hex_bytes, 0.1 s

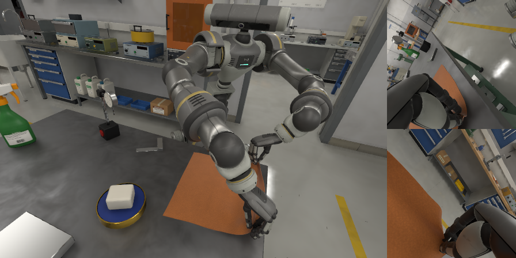R 165 411 238, -8 97 -21, 93 -1 -36, 0, tips 14 31 105, 18 43 106, 4 42 107, -11 39 102, -24 40 92. L 240 414 476, -13 96 -23, 93 4 -36, 0, tips 11 -30 105, 18 -42 106, 3 -40 106, -10 -38 102, -23 -40 92. Camera 453, 3 53 84, 100 -6 0

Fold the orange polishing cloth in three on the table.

800814811800800800FFF80080080080080080080080080080080080080080080080680F809800800800FFF800800800800800800800800800800800800800800800
